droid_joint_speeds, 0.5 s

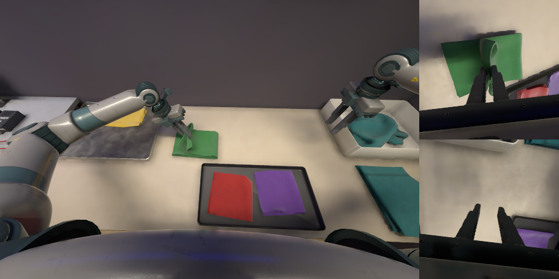R joints 86 73 -87 104 -92 89 -58, 538 -493 182, 0 0 -100, -100 1 0, 39. L joints 56 43 -67 111 80 -75 58, 547 121 83, 0 -43 -90, -3 -90 43, 12. Torso joints 747. Base. Camera 127 1 661, 57 2 -82, 3 -100 0

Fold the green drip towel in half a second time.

[0.00, 0.00, 0.00, 0.00, 0.00, 0.00, 0.00, 0.70, -0.02, 0.02, 0.01, -0.01, 0.00, 0.03, -0.02, 0.95, 0.000, 0.000, 0.000, 0.000]
